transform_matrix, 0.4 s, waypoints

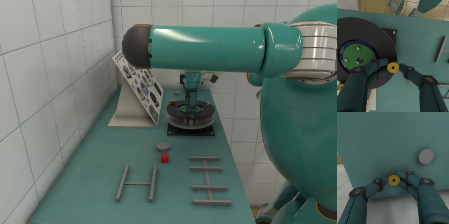R 545 -391 19, 4 2 -100, 93 37 4, 16, tips 0 -17 144, 12 16 146, -12 17 146. L 361 46 92, 0 0 -100, -47 88 0, 21, tips 0 21 146, 12 -17 146, -12 -17 145. Base. Camera 41 829 452, 43 -81 -39, -89 -46 0
right matrix: -0.373 0.927 0.041 0.545 0.928 0.373 0.017 -0.391 0.000 0.045 -0.999 0.019; gripper: 0.016; thumb: 0.000 -0.017 0.144; index: 0.012 0.016 0.146; middle: -0.012 0.017 0.146
left matrix: -0.883 -0.469 0.000 0.361 -0.469 0.883 0.001 0.046 0.000 0.001 -1.000 0.092; gripper: 0.021; thumb: 0.000 0.021 0.146; index: 0.012 -0.017 0.146; middle: -0.012 -0.017 0.145
base: 0.000 0.000 0.000

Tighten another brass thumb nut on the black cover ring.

right matrix: -0.374 0.927 0.041 0.545 0.928 0.373 0.017 -0.391 0.000 0.045 -0.999 0.019; gripper: 0.001; thumb: 0.000 -0.005 0.139; index: 0.012 0.007 0.143; middle: -0.012 0.005 0.142
left matrix: -0.193 -0.981 0.000 0.359 -0.981 0.193 -0.001 0.045 0.001 0.000 -1.000 0.092; gripper: 0.024; thumb: 0.000 0.022 0.145; index: 0.012 -0.020 0.146; middle: -0.012 -0.019 0.145
